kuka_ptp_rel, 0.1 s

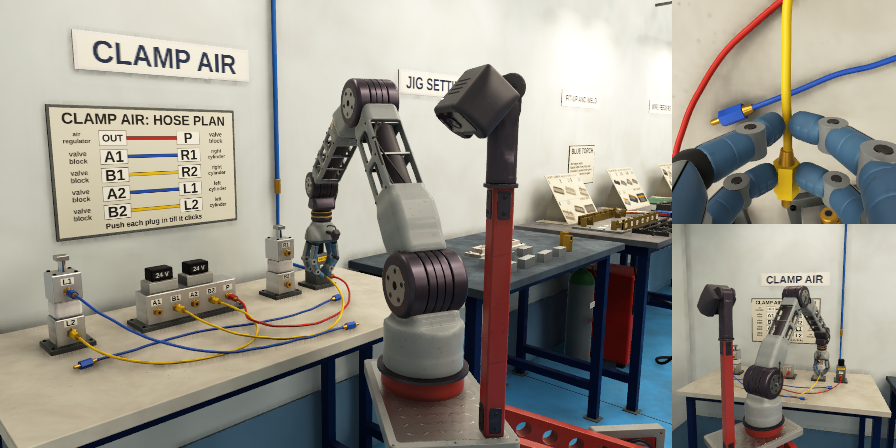R joints 73 30 98 0 50 -101, 462 -548 98, 1 -3 -100, 88 48 -1, 1, tips 18 -6 148, 18 11 147, -18 14 145, -18 -12 145. Torso joints 386. Base. Camera 524 997 474, -7 -99 -15, -100 7 -1

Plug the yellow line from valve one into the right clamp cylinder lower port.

PTP_REL {A1 -0.60, A2 1.68, A3 -1.03, A4 0.62, A5 -0.79, A6 -2.34}
GRIP(0.0)
